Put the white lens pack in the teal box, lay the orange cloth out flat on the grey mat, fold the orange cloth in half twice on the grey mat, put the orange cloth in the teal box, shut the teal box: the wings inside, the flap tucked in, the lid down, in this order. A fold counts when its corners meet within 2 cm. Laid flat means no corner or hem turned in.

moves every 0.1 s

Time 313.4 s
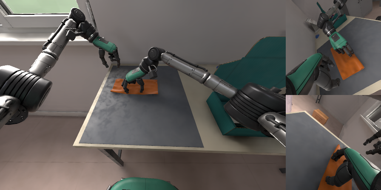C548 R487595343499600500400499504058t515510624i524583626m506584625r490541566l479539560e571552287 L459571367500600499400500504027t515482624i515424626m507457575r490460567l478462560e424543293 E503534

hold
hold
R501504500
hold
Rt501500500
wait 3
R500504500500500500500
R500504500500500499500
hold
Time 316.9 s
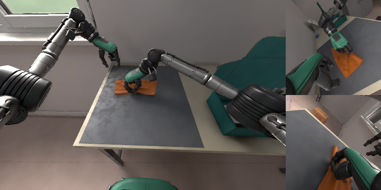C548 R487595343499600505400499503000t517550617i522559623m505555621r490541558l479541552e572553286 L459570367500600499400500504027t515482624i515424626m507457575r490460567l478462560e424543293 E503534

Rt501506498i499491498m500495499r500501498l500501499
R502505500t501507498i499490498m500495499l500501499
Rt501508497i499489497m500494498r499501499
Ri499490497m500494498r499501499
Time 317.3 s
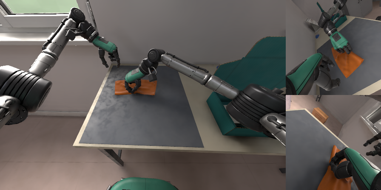C548 R487595343499600505400499503000t517551618i522556624m506552621r490542556l478542551e572553286 L459570367500600499400500504027t515482624i515424626m507457575r490460567l478462560e424543293 E503534

Rt501509496i499489497m500494498
hold
R502505500t501510495i499489496m499495498
R503505500t501511495i498489496m499495498
Ri498489496m500495498
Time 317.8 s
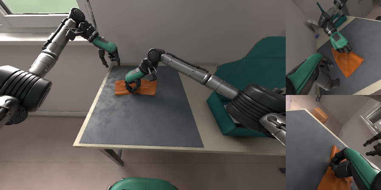C548 R487595343499600505400499503000t517552618i523554624m505548621r490543556l478542551e572553286 L459571367500600499400500504027t515482624i515424626m507457575r490460567l478462560e424543293 E503534

Rm500495498
Rt501510495
Rt501511495i498489496
hold
Rm500495498
Rt501511494i498488495
hold
Rt501512494
Rm500495497
hold
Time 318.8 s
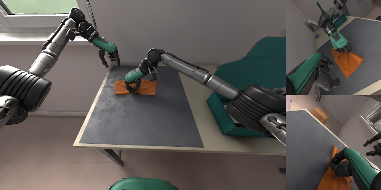C548 R487595343499600505400499503000t517552619i522554624m506547621r490543556l478542551e572553286 L459570367500600499400500504027t515482624i515424626m507457575r490460567l478462560e424543293 E503534

R500500500500500500500
R501501501t500502498i500494498m500502500r500499502l500499501
R502501501500500499500t498484503i501507500m501514503r500498506l501499503
R501497501t498472505i501512501m501523504r501497507l501498507
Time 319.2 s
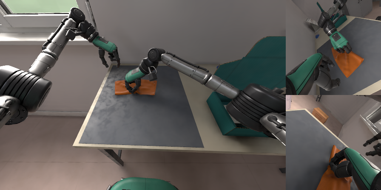C548 R487594343500600505400499503000t517548619i523557624m506553622r490541559l478541553e572553286 L459570367500600499400500504027t515482624i515424626m507457575r490460567l478462560e424543293 E503534

R500493501t497471506i501514501r500499507l500498504
R499489501499501500500t498477503i500513501m499513502l500499502
R500488501498502500500t499491501i500507500m499505500r500501503l500500502
R501487500498503499500t500497500r500500502
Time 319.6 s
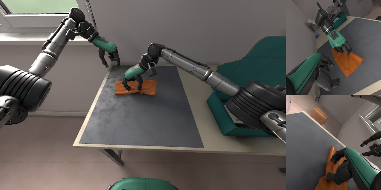C548 R487590344500600503400500505035t515521625i524571625m506571625r490540565l478540557e571551287 L459570367500600499400500504027t515482624i515424626m507457575r490460567l478462560e424543293 E503534

R502487499499503499500
R503487499499503500500t500501500l500500501
R503488499498503500500
R504489498498503500500
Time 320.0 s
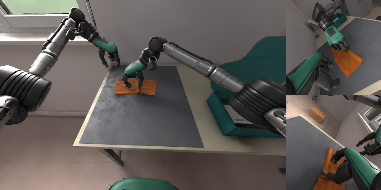C548 R488585343501600501401501510035t515522625i524572625m506572625r490540566l478540559e572548287 L458570367500600499400500504027t515482624i515424626m507457575r490460567l478462560e424543293 E503534

R504491498l500499501
R503493498499502500500
R502495499
Rl501500500
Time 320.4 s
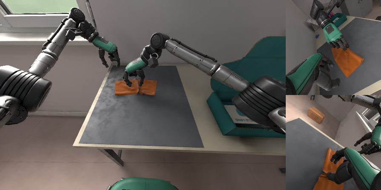C548 R489582343501600499401501512035t515522625i524572625m506572625r490540566l478539560e574547287 L459570367500600499400500504027t515482624i515424626m507457575r490460567l478462560e424543293 E503534

R501499500
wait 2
R501501499t500497500i500503500m500503500
R503502498501501500500t500492500i500508500m500508500
R506504498t500489500i500511500m500511500
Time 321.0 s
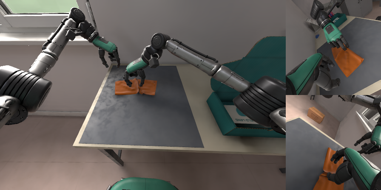C548 R490582342501600500401501513041t515519625i524575625m506575625r490540566l479539559e575548287 L459571367500600499400500504027t515482624i515424626m507457575r490460567l478462560e424543293 E503534

R507505498501501500500i500508500m500508500
R507508498502502500500
R507510498503502500500
R505510498
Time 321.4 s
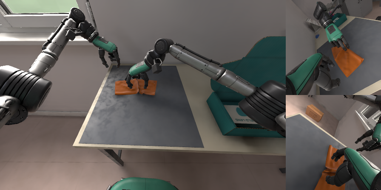C548 R493586342501600503401500515057t515511625i524583625m506583625r490540566l479539559e579550285 L459571367500600499400500504027t515482624i515424626m507457575r490460567l478462560e424543293 E503534

R502509498501501499500e505501498
R500510498
R501510499
R502510500
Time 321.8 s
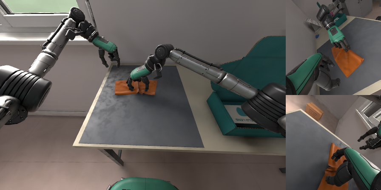C548 R494590341502600504401501516057t515511625i524583625m506583625r490540566l479539559e580551284 L459570367500600499400500504027t515482624i515424626m507457575r490460567l478462560e424543293 E503534

R502509500
R501507500
R501505500
hold
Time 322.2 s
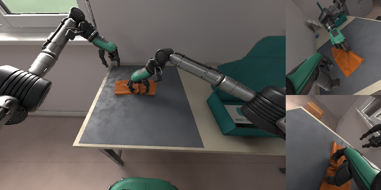C548 R494593341501600504401501516057t515511625i524583625m506583625r490540566l479539559e581552283 L459570367500600499400500504027t515482624i515424626m507457575r490460567l478462560e424543293 E503534

hold
hold
R500500499
R500502499
R500503500
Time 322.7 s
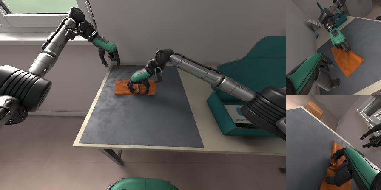C548 R494594341501600504401501516057t515511625i524583625m506583625r490540566l479539559e581553283 L458570367500600499400500504027t515482624i515424626m507457575r490460567l478462560e424543293 E503534

R500503500
R500503500
R500503500500500500500
hold
R500502500
Ri500501500
hold
